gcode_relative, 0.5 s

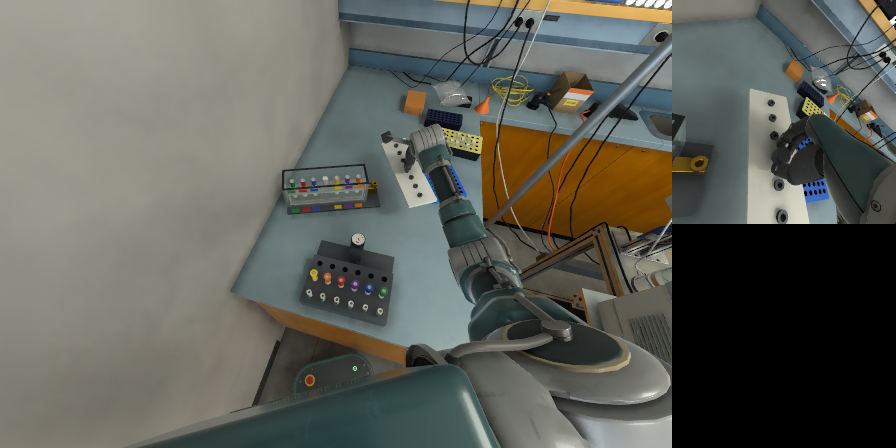R 660 -393 138, 4 -2 -100, 86 -51 4, 19, tips 16 31 126, 23 67 125, 4 63 122, -10 41 66, -22 39 60. Base. Head -13 58. Camera 122 -21 736, 51 -11 -85, -22 -98 0

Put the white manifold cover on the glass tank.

G91 G1 X5.1 Y48.0 Z24.4 A-0.3 B0.2 C18.8 S4.0
